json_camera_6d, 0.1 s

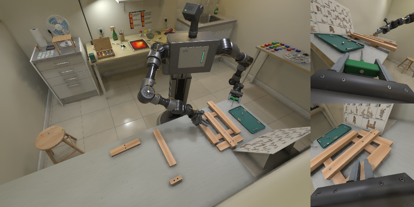R 388 156 1062, 80 53 26, -25 70 -66, 12. L 748 -32 1333, -53 65 -55, -85 -37 38, 75. Base. Camera 975, -2 -69 -73
{"right": {"position": [0.388, 0.156, 1.062], "rotation": [0.538, -0.468, -0.701, -0.251, 0.705, -0.663], "gripper": 0.012}, "left": {"position": [0.748, -0.032, 1.333], "rotation": [-0.042, -0.670, -0.742, -0.850, -0.366, 0.379], "gripper": 0.075}, "base": [0.000, 0.000, 0.000]}

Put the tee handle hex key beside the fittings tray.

{"right": {"position": [0.388, 0.156, 1.062], "rotation": [0.538, -0.468, -0.701, -0.251, 0.705, -0.663], "gripper": 0.013}, "left": {"position": [0.748, -0.030, 1.335], "rotation": [-0.041, -0.664, -0.746, -0.850, -0.370, 0.375], "gripper": 0.097}, "base": [0.000, 0.000, 0.000]}
